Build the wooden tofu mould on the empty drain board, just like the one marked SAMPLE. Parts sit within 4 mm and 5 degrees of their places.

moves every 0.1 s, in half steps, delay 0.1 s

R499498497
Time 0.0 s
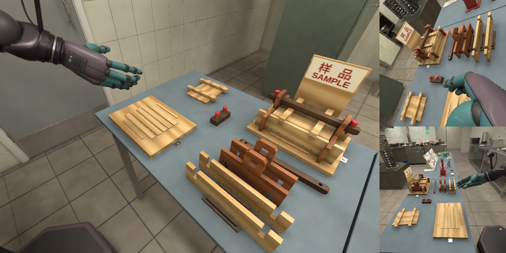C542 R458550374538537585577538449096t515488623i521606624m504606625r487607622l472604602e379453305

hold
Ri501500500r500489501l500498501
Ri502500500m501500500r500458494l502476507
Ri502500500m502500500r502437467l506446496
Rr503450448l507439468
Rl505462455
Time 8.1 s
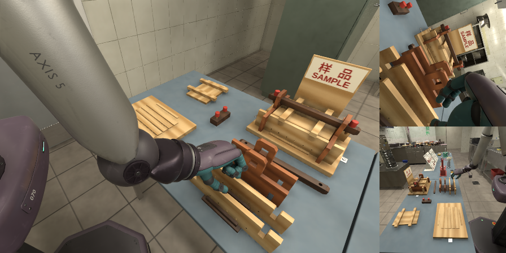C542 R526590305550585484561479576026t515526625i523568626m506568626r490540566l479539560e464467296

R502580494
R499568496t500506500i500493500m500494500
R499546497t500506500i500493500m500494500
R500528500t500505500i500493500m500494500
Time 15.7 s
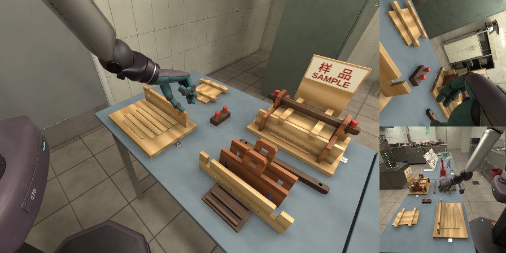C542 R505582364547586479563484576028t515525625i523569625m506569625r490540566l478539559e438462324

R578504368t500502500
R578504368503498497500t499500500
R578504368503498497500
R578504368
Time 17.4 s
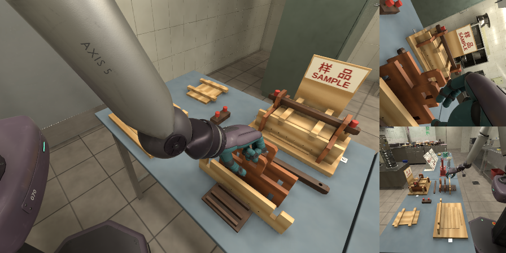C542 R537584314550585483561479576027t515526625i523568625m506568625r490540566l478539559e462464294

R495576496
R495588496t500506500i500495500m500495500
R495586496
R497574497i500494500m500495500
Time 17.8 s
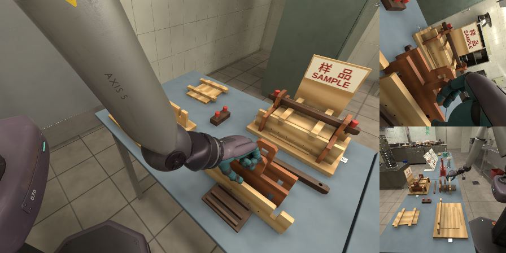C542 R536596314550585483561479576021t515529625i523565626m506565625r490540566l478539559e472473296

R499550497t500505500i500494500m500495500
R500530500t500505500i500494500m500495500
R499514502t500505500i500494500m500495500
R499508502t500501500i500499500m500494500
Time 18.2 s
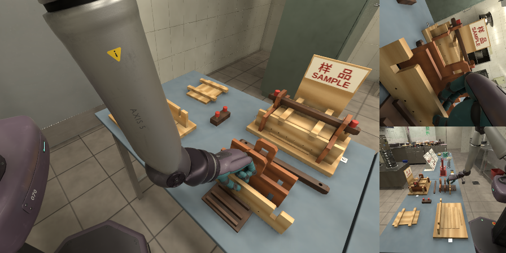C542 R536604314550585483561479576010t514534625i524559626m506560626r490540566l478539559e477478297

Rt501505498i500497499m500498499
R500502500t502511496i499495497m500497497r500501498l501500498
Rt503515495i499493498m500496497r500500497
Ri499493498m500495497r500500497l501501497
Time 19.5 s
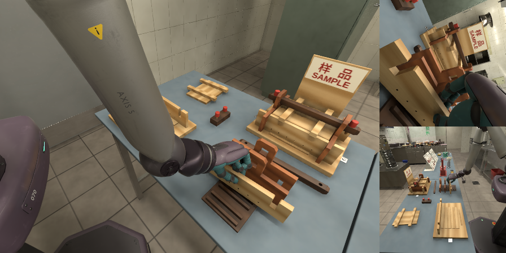C542 R529597320550585483561479576007t515535624i524558625m506558625r490541557l479541552e469472301

R383488588497500503500e446476571
R381490590497500503500i499494498r500502499l500501499
R381492590497500503500
R379492589497500503500
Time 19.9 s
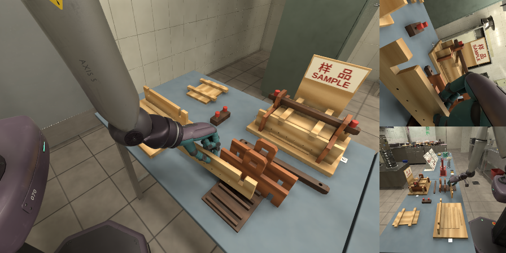C542 R513596333549585482561481577007t515535624i524558625m506558625r490543556l478542551e461468312

R379492589
R381492590497500503500
R381492590
R381492590497500503500
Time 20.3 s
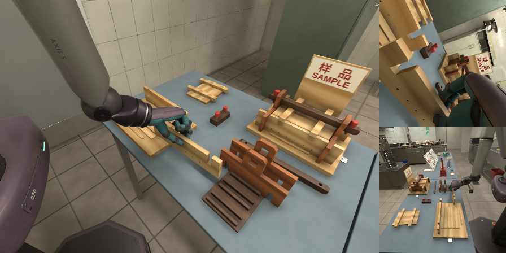C542 R493594349548586481562483577007t515535624i524558625m506558625r490543556l478542551e450466323

R379492589
R381492590497500503500
R381492590
R381492590497500503500
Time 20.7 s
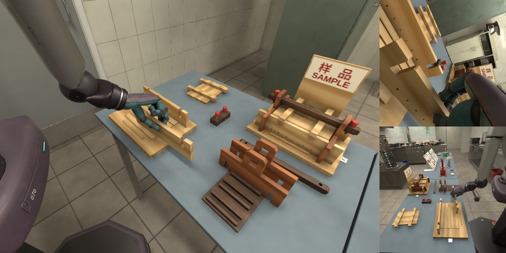C542 R477593361547586480562484577007t515535624i524558625m506558625r490543556l478542551e439466331

R381494588497500503500e452510539
R388496581497500503500
R412508564
R438522543
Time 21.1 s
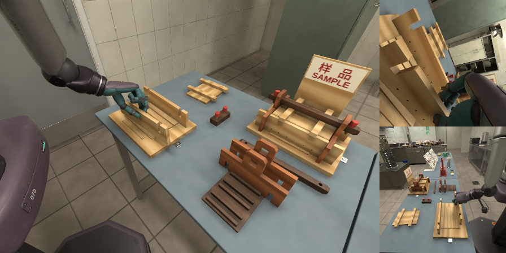C542 R459593375546586478562486577007t515535624i524558625m506558625r490543556l478542551e432468337

R465522522
hold
hold
hold
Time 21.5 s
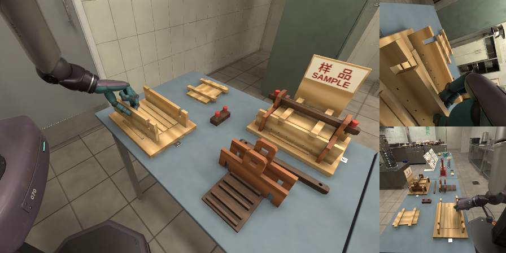C542 R453596379545586478562487577007t515535624i524558625m506558625r490543556l478542551e431471341

hold
R501500496503506503500
R501500496504512506500
R501502496
R501504496
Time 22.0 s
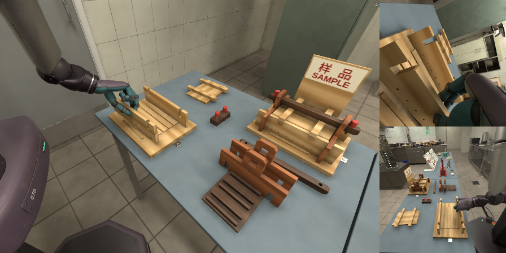C542 R453596379543587478565487575007t515535624i524558625m506558625r490543556l478542551e432471341

R501508496
R501510498
R499512497
R499514497
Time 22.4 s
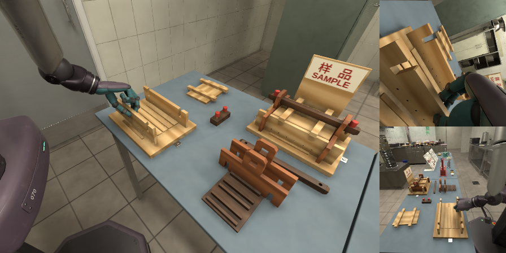C542 R453598379542588477566487574007t515535624i524558625m506558625r490543556l478542551e432472342

R499514497
R499516497
R499514497
R499512497
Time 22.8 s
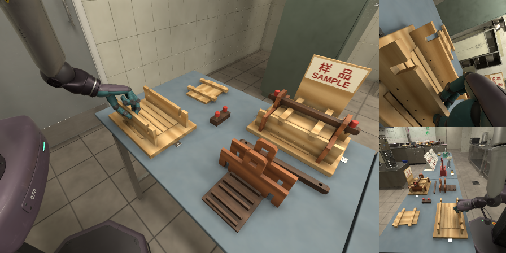C542 R453600379542588477566487574007t515535624i524558625m506558625r490543556l478542551e432474344

R499508497
hold
hold
hold
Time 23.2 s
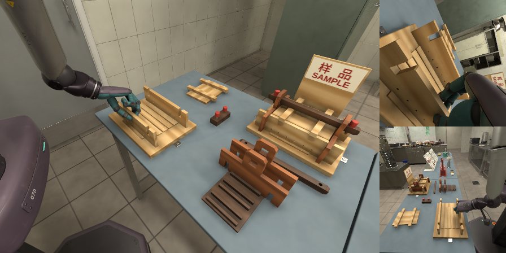C542 R453602379542588477566487574009t515535624i524558625m507559625r490543556l478542551e432475345

Rt502507498i499497499m500498499
R501498498t501500500i500499500m500499500
Rt500498500i500502500m500502500
R501492498t500496500i500504500m500504500
R501474498t500490500i500511500m500511500r500499502l500499501
R501452496t500488500i500512500m500511500r500496503l500500503
R509430492t500492500r500499505l500499504
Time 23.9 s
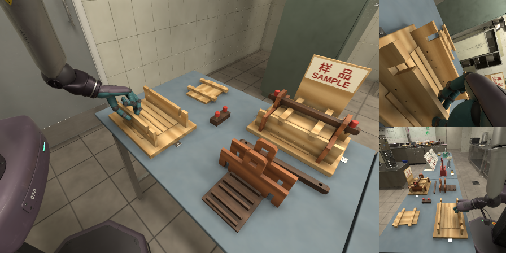C542 R453599379542588477566488574027t514525625i524568625m507568625r490541558l478541552e432473343

R522418484t500498500i500502500m500502501r500499503l501497504
R552428464r500501505l501498505
R582448447503500499500t501502500m500499500
R606468433i500499500r500501503
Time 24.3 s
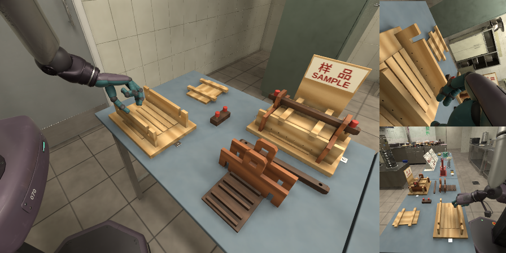C542 R459588375542588478566487574032t515523624i524570625m507570626r490541563l479539558e432464331

R618478427501498496500t500502500m500499500r500499503l500500501
R621484424501498496500t500501500i500499500r500499501l500500501
R622486422501498496500r500499501
R623486420501498496500i500499500m500499500
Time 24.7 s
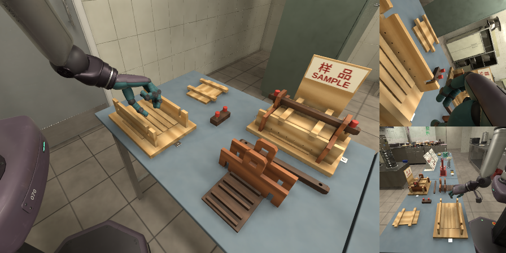C542 R478585365544587479565485574029t515525624i524569625m507569625r490540565l478539559e436460321

R623486420503498497500t500501500
R623486420501498496500i500499500m500499500
R623486420501498496500
R624486420502498494500m500499500
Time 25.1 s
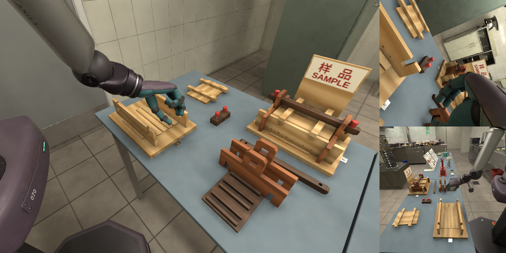C542 R500583352546587480564484575027t515526624i524568625m507568625r490540566l478539559e442459313

R624486420
R624486420503498497500
R624486420503498497500i500499500
R623486420501498496500
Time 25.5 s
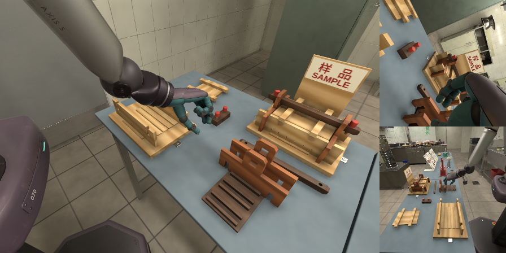C542 R517581341547586481563482575027t515526624i524568625m506568625r490540566l478539559e449460305

R623486420501498496500
R619486423501498496500
R614486427502498494500
R596490436
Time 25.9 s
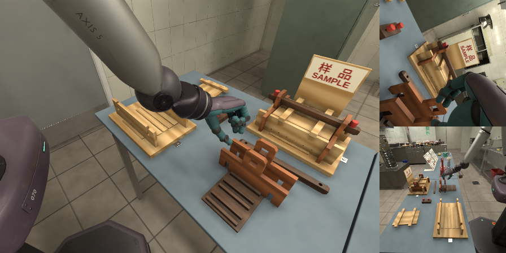C542 R536579330549585482562480576026t515526624i524567625m506568625r490540566l478539559e457462296

R575492451
R546494469
hold
hold
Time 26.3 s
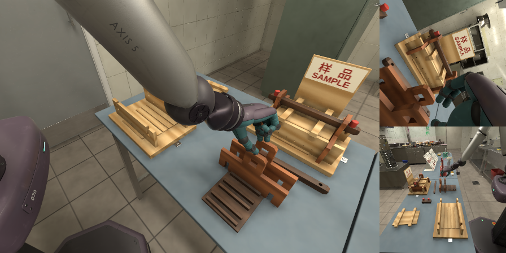C542 R546578324550585483561479576026t515526624i524567625m506568625r490540566l478539559e461464291

R501498496
hold
hold
R497520497e520514492
R495544496t500505500i500495500m500495500e537526495
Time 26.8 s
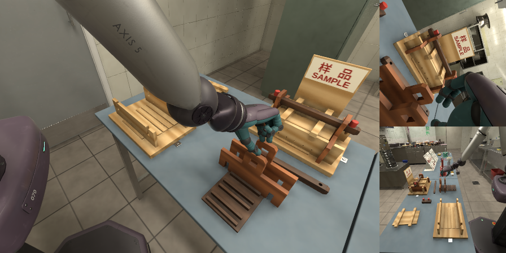C542 R546579323550585483561479576026t515526624i524567625m506568625r490540566l478539559e462465290

R496560494e549534499
R497560497t500505500i500495500m500495500e547536505
R499544497t500505500i500495500m500495500e534528505
R500526500t500505500i500495500m500495500e522520505
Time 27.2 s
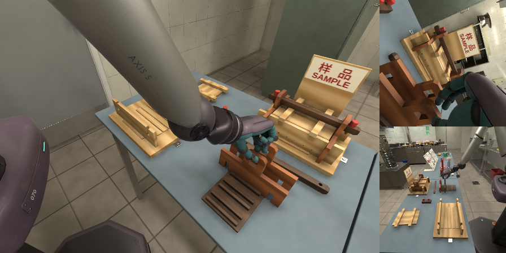C542 R546588323550585483561479576012t515533625i524560626m506560626r490540566l478539559e469470290

R499512502t500505500i500494500m500494500e511510504
R501506503t500501500m500494500e508506502
Rt500504499i499498499m500498499e506504502
Rt501510497i499496498m499497498r500500498l501500498
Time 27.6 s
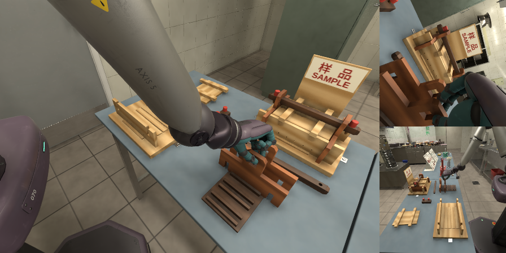C542 R546589323550585483561479576009t514533625i524557626m507558626r490540566l478539559e470471291

Rt502516494i499494497m499495496r500500497
Rr500500497l501500497
Rt502515495i498492497m500493496r500500497
Rr500500497l501500498
Rr500500497l500500498
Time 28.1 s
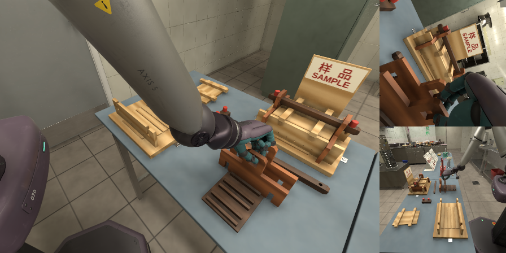C542 R546589323550585483561479576007t514535624i523558625m507558625r490540561l479539556e470471291

Rt503514496m499493497r500500497l500500498
hold
R497498501r500501498l500501498
hold
hold
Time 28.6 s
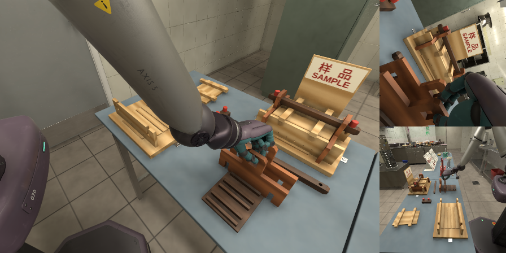C542 R546589324550585483561479576007t514535624i523558625m506558625r491541558l479540553e470471291

Rr499501498l500501498
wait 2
R493476502503496499500r500502499l500501500
R483454507502492501500
R455434523502480501500
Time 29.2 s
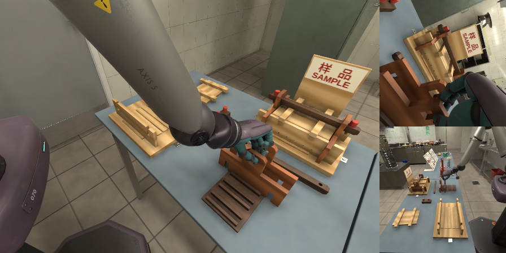C542 R545587324550585484560479577007t515535624i523558625m506558625r490543556l478542551e469469290

R424428541504468501500
R399432558504458501500
R386436566504452501500
R380442571504448501500
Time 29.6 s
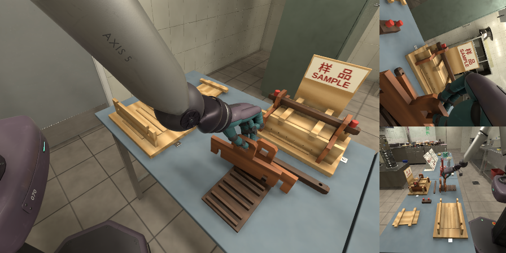C542 R535578331552585493548478585007t515535624i523557625m506557625r490543556l478542551e458462284

R377444574504446501500
R377448576506444502500
R378450578506444502500t501515495
R380454579504444501500
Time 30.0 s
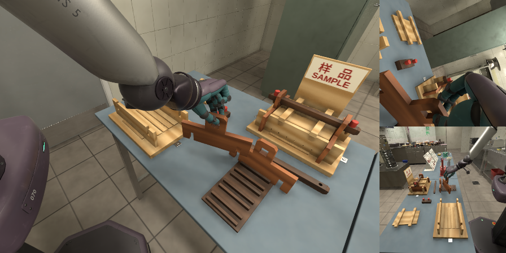C542 R517569343551585510522476595007t515535624i523557625m506557625r490543556l478542551e448457277

R379456581504446499500
R380460585504444499500
R379464587504444499500
R383470590504444499500
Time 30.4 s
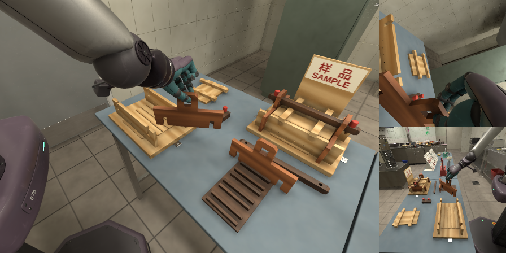C542 R498562357547585526494474596007t515535624i523557625m506557625r490543556l478542551e442455276

R384474593503444497500
R386480598503446497500
R390486601503446497500
R392496606501446496500
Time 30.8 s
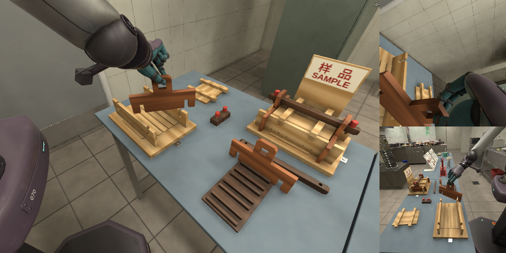C542 R480559372538584539466474590007t515535624i523557625m506557625r490543556l478542551e443455278

R395504609500448494500
R399508612496450492500
R400512613495454490500
R401512611489456488500i499493498m500495498
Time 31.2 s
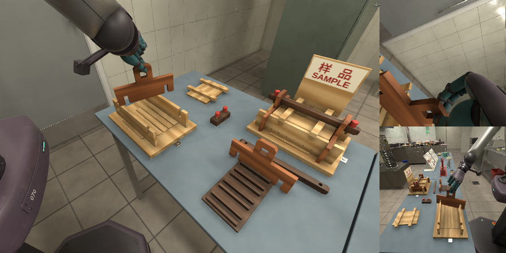C542 R464559390529583548441476577007t515535624i523557625m506557625r490543556l478542551e454460286

R407514606487462487500
R422520586487470489500
R442526561490480493500
R468522534493488496500
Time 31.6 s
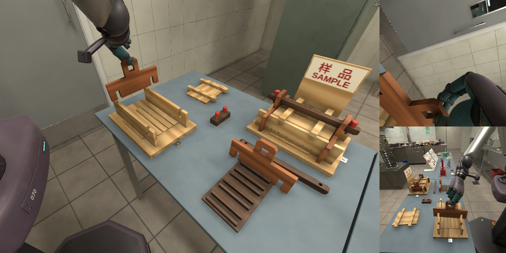C542 R449563407524585547425486565007t515535624i523557626m506557625r490543556l478542551e456462301

R485512514
hold
hold
hold
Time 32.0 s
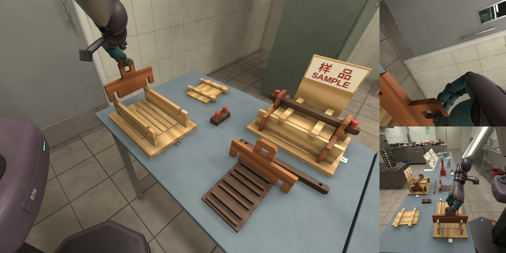C542 R448565409524586546423487563007t515535624i523557626m506557625r490543556l478542551e456463305

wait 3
R499498496
hold
hold
R503498499495502503500
R504500501491506503500
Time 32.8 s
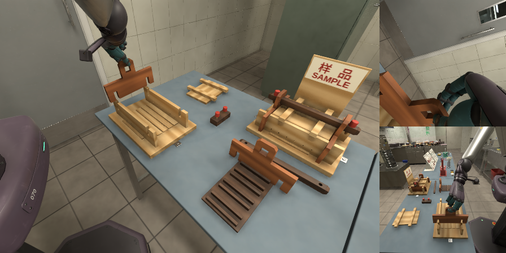C542 R448565409523586545424488563007t515535624i523557626m506557625r490543556l478542551e456463305

R506504502491506503500
R502510501
R501516498
R501524498
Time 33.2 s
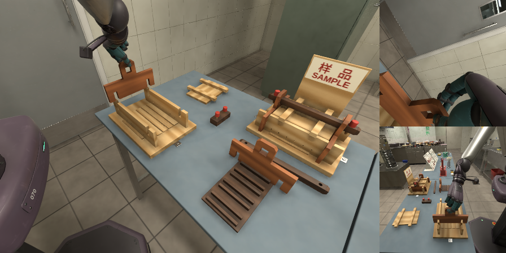C542 R448566409523588541425489566007t515535624i523557626m506557625r490543556l478542551e454462307

R499534497e546530507
R499542497e557538506
R499542496e557540506
R499534496
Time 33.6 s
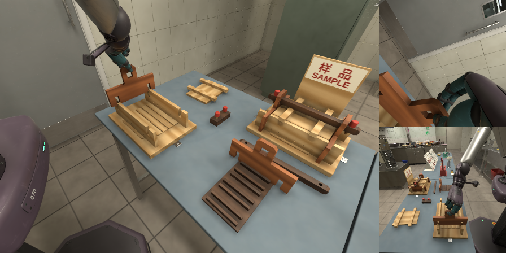C542 R448573409523588541425489566007t515535624i523557626m506557625r490543556l478542551e461467308

R499520497
R499510497
hold
hold
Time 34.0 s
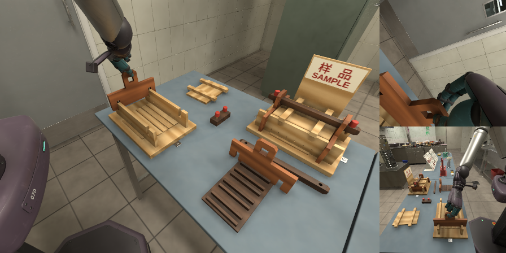C542 R448575409523588541425489566007t515535624i523557626m506557625r490543556l478542551e465470309

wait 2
R499500497501500503500
R498502499
R498506499
R498510499
